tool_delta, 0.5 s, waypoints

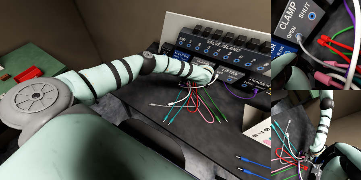R 396 248 77, 24 94 25, -72 0 70, 13, tips 14 22 90, 14 58 91, 5 36 62. L 304 526 360, -22 98 3, -36 -5 -93, 0, tips 15 -30 91, 16 -43 92, 6 -38 53. Base. Head 30 56. Camera 539, -4 87 49, 100 5 0

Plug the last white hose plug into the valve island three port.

R500500500500500500499t500500500i500500500m500500500 L497497498501499505500t501491495i502509494m500500500 B500500500
